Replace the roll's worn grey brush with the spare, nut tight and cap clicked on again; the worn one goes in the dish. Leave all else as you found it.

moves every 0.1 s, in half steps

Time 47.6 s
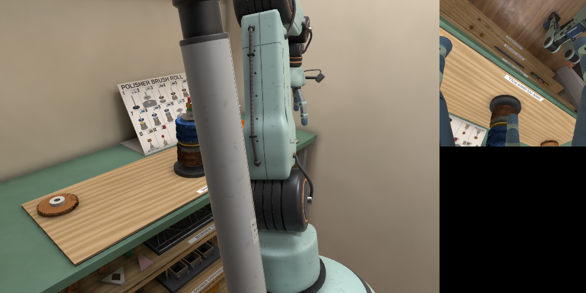C524 R554575491500600501445500416142t500418647i571541647m429541647e521496413

hold
B499499499
B497495498
B493489496
B489484493
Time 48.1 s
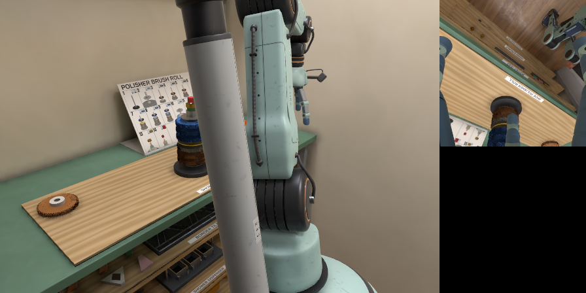C524 R557575492500600501445501417142t500418647i571541647m429541647e524496414

B486479491
B483474490
B481471488
B479468487
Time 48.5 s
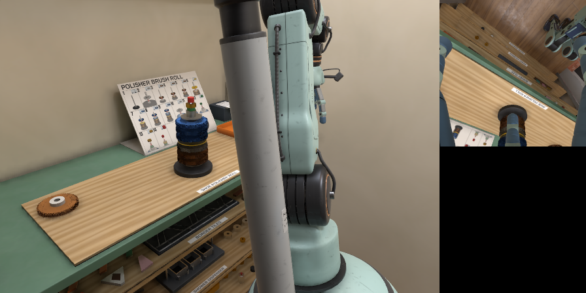C524 R572575496500600501442500418142t500418647i571541647m429541647e537496419

B477466486
B476465485
B476465485
B476464485
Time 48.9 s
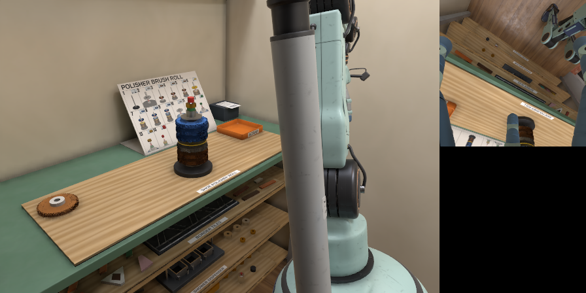C524 R591575500500600501439500421142t500418647i571541647m429541647e555496425

B476465485
B478467486
B479469487
B481472488
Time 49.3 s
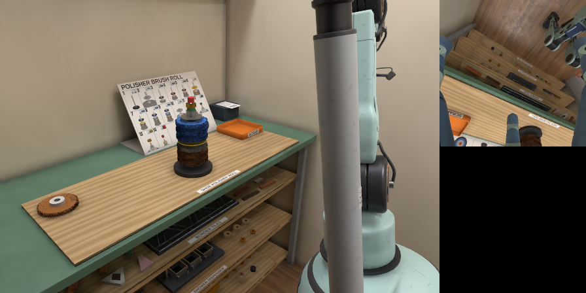C524 R615575504500600501435500424142t500418647i571541647m429541647e573496430

B484476490
B487481492
B491486494
B494491496
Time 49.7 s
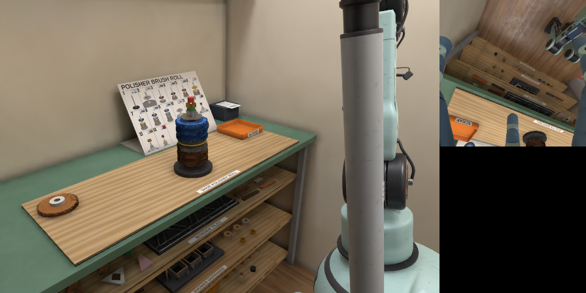C524 R628575505500600501434500425142t500418647i571541647m429541647e584496433

hold
hold
hold
hold
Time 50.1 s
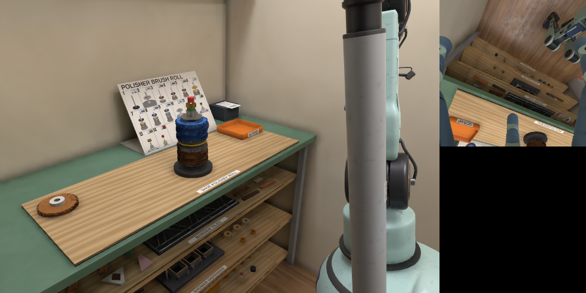C524 R629575505500600501433500425142t500418647i571541647m429541647e585496433

hold
hold
hold
R500496500
R500484500e502484500
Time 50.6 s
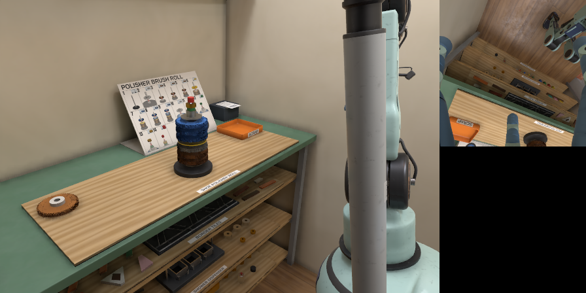C524 R629575506500600501433500425142t500418647i571541647m429541647e585496433

R500468500e503466497
R500456500e503456497
R500454500e503458497
R500460500e502460500
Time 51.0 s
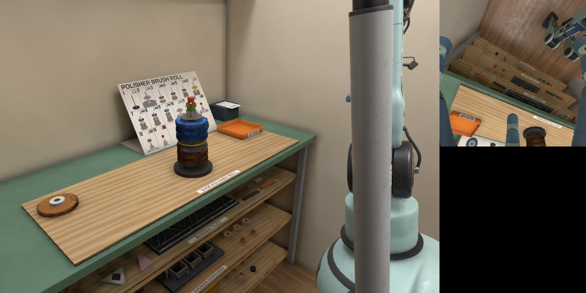C524 R629567505500600501433500425142t500418647i571541647m429541647e585488432

R498472500e502468500
hold
hold
R502500500
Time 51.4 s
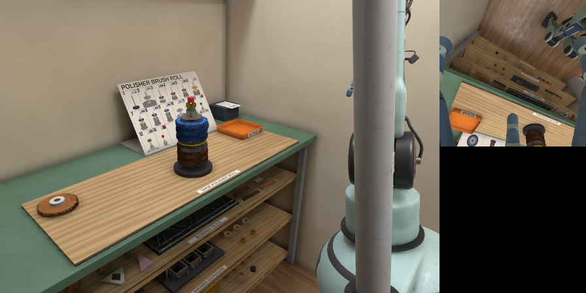C524 R629562506500600500433500425142t500418647i571541647m429541647e586483432

hold
hold
R477498499500506500500t500508500i493496500m507496500
R452494499500514500500t500512500i490494500m510494500
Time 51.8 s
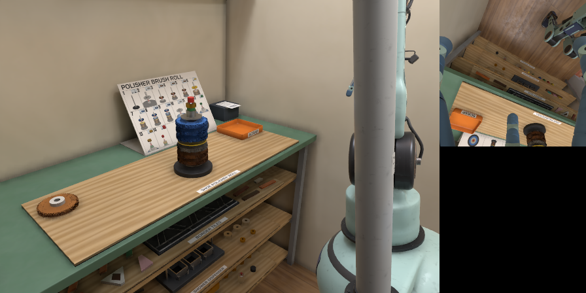C524 R627562506500600501432500427142t500420647i569540647m431540647e585483432

R424490500500522498500t500511500i490495500m510495500
R403486501500528498500t500508499i491495499m509495499
R393486501500532500500t500506500i491495500m509495500
R391486499500532502500t500505500i491494500m509494500
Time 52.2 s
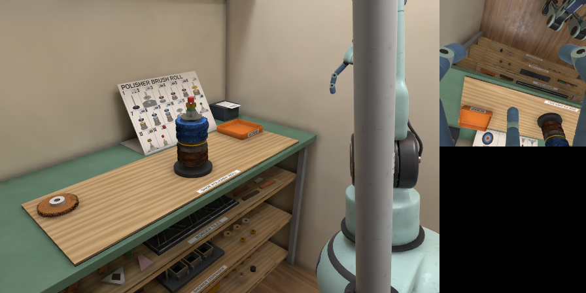C524 R611560505501600500421501439116t500433647i557533647m443533647e578481425

R391486499500532502500t500506500i490494500m510494500
R389486500500534502500t500507500i490494500m510494500
R389486500499532502500t500508500i490495500m510494500
R389486500499532502500t500508500i490494500m510494500
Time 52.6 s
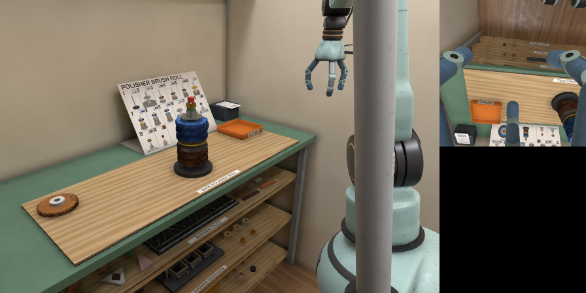C524 R584557504501600500407501463089t500442647i544525647m456525647e574481420

R391486501500532502500t500508500i490494500m510494500
R391486499500532502500t500508500i490494500m511494500
R389486500500532502500t500508500i489494500m511494500
R389488502500532502500t500512500i495497500m505497500
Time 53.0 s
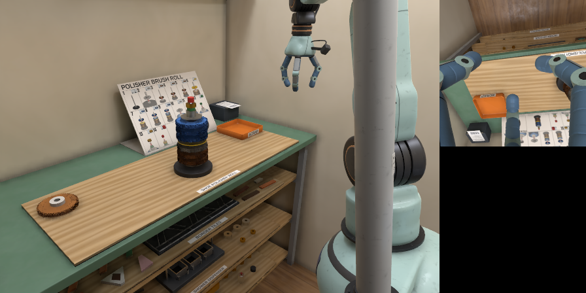C524 R560554504501600500401501487064t500452647i532518647m469518647e572481419

R391488501500532502500t500512500i495497500m505497500
R391488499500532502500t500512500
R389488500500534502500t500504499i493496498m507496498
R387488502499534504500t500516495i477487490m522487490
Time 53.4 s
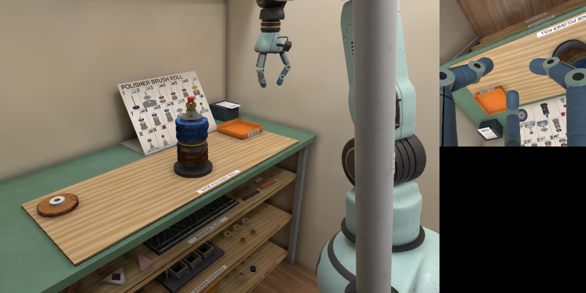C524 R540551503502600501400502508048t500466647i527516647m473515647e568482423

R389488502499532504500t500506499i493496498m506497498
R389490500500532502500t500516495i486492493m514492493
R389490500500532502500t500495503i513507505m487507505
R389492502500532502500
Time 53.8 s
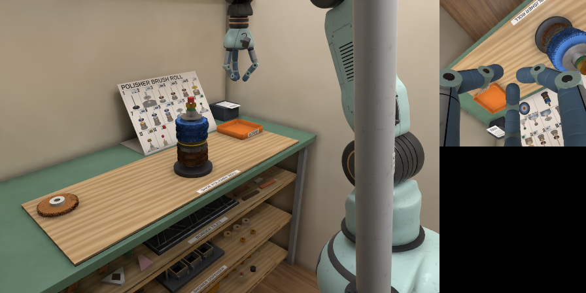C524 R512548503501600500407501535018t500478643i513507642m487507642e560487431

R391496501500532502500m487508505
R389498500500532502500
R389498500500532502500
R395500500500530502500
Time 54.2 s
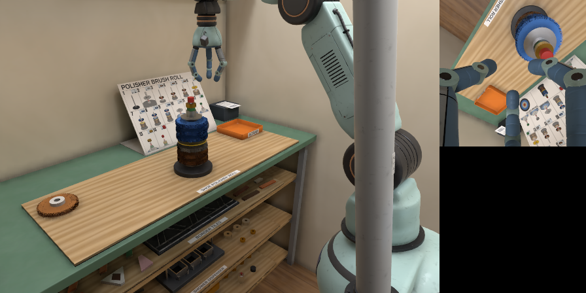C524 R492547502501600500416500554043t500470647i526514647m474515647e547496439

R418500499500526502500
R442502499500518502500
R471500501
hold
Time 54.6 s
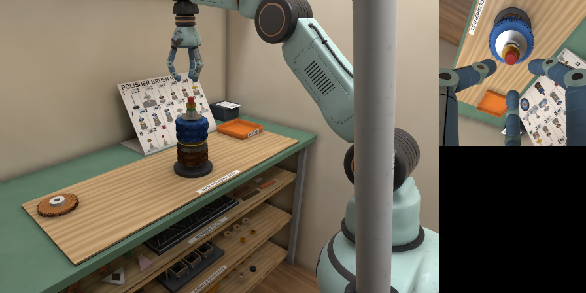C524 R476547502500600500426500568044t500470647i526515647m474515647e537505444

hold
hold
R507520504
R513540509
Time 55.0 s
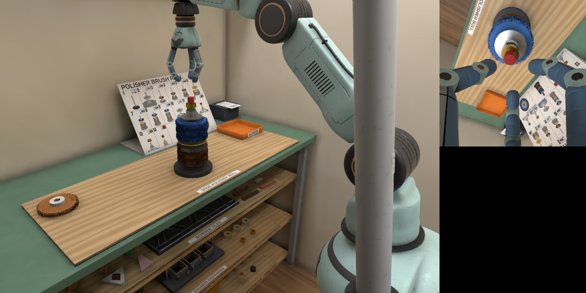C524 R475548502500600500426500567044t500470647i526515647m474515647e538504444

R510560508
R505568503
R500558500
R500538500
